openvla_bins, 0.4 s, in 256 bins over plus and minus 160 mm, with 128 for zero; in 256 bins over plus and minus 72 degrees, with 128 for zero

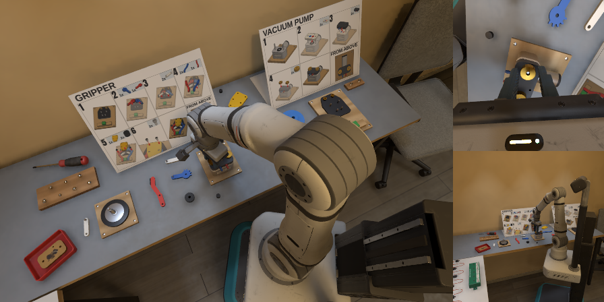R -47 29 845, 3 47 88, -72 -60 35, 32. Base. Camera 1651, -3 -47 -88

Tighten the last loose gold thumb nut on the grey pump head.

128 128 128 125 88 53 73 128 128 128
